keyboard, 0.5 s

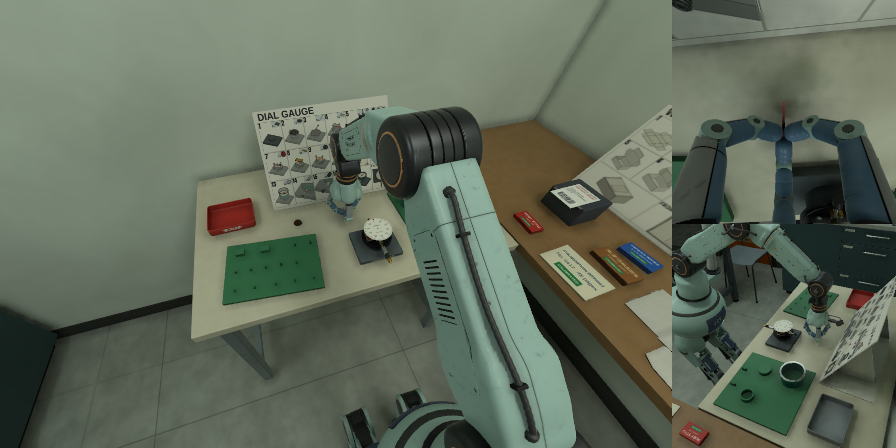R 29 633 571, 0 100 0, 94 0 -33, 4, tips 0 -11 132, 9 5 132, -9 5 132. Base. Head -17 50. Camera 649, 0 77 64, 100 0 0

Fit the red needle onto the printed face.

> d23 r98 s30 q1 x4 middle -1 0 1
